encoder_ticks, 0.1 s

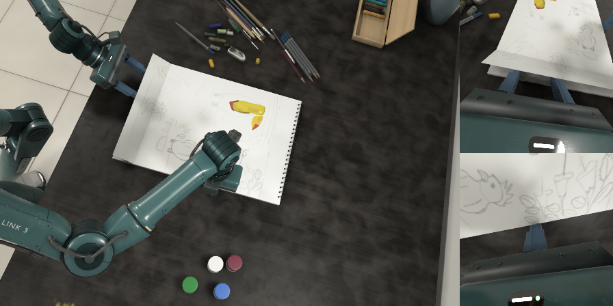R joints 48 43 -38 72 -127 103 -35, 513 -397 14, -7 -6 -100, 74 -68 -1, 0. L joints 63 23 -95 103 18 -46 -118, 484 -74 23, 58 -54 -61, -69 -73 0, 60. Torso joints 312. Camera 331 -610 957, 26 27 -93, 87 -48 11
2589,2540,1621,2869,603,3217,1645,0,2769,2307,969,3215,2250,1525,700,60,312

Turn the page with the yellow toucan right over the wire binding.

2579,2554,1645,2887,629,3204,1642,0,2767,2304,964,3205,2261,1528,698,60,311
